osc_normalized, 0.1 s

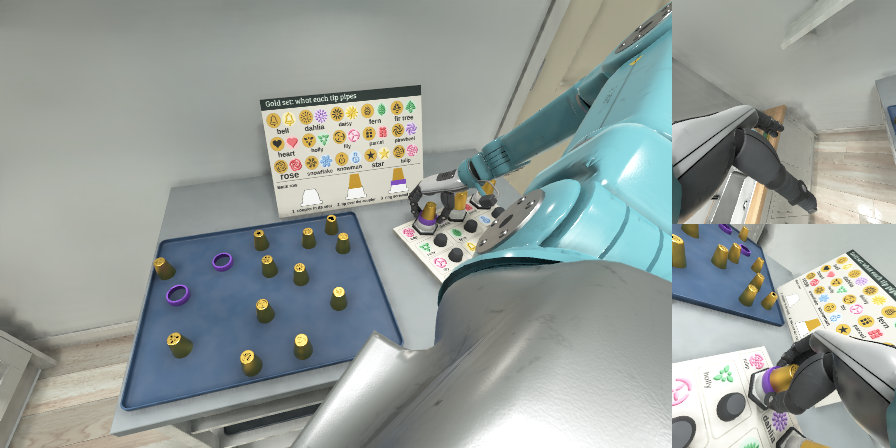R 255 -624 883, 0 0 -100, 99 15 0, 39, tips 15 18 124, 22 72 125, 4 72 125. L 521 226 1426, 0 0 -100, -100 0 0, 96, tips 15 12 123, 21 -106 124, 4 -106 125. Base. Head -52 46. Camera 104 -63 1405, 43 -55 -72, -79 -62 0

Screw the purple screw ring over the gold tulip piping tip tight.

[0.003, 0.000, -0.001, 0.003, -0.005, -0.107, 0.50, 0.000, 0.000, 0.000, 0.000, 0.000, 0.000, 0.000, 0.000, 0.000, 0.000, 0.000, 0.000, 0.000, 0.000, 0.000, -1.00, 0.000, 0.000, 0.000, 0.000, 0.000, 0.000, 0.000, 0.000, 0.000, 0.000, 0.000, 0.000, 0.000, 0.000]
